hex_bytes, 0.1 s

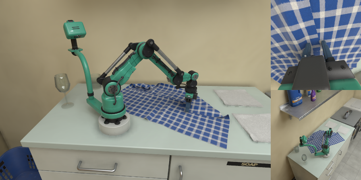R 268 463 723, -1 100 -2, -45 -2 -89, 30. Camera 484, -1 44 90, 100 2 0

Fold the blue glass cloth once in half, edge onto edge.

7FE7FD81180080080099F
